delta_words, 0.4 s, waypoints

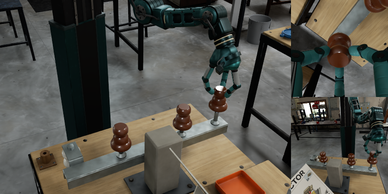R 255 609 938, 0 100 -2, -60 1 80, 40, tips 0 -29 151, 24 14 152, -24 14 151. Base. Camera 878, 1 56 83, 100 -1 0

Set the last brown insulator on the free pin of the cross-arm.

R down 9 away 1 close 15t500518492i476485487m524485487 B500500500
